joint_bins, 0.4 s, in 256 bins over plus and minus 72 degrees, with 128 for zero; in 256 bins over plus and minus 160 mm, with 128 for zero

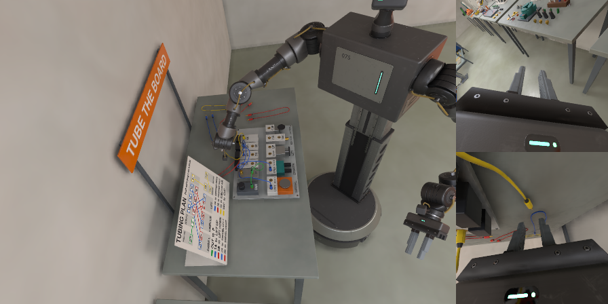R joints 72 23 -134 47 -76 -4 57, 497 -527 922, -25 -62 -75, 93 -37 0, 28. L joints -25 34 10 130 0 -50 -1, 449 467 1086, 86 24 -45, -8 -81 -59, 28. Torso joints 942. Base. Camera 978 402 2083, -31 -56 -77, -74 65 -18

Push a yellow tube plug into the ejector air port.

120 123 130 112 130 129 121 66 128 128 128 128 128 128 129 66 127 128 128 128
